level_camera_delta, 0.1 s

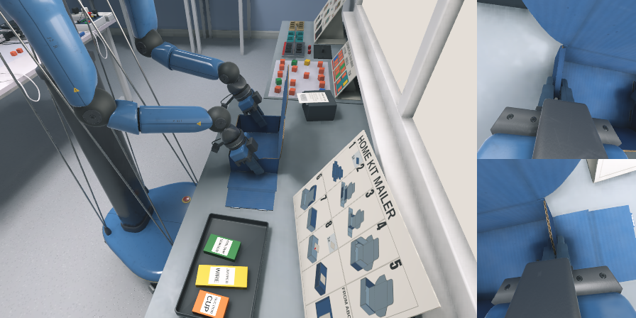R 38 655 668, 53 85 -8, -15 0 -99, 7. L 64 628 895, 53 84 -13, -15 -5 -99, 15. Base. Camera 675, -3 67 74, 100 4 0

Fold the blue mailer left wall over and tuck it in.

R499514498500501501493 L502501499501500501515 B500500500
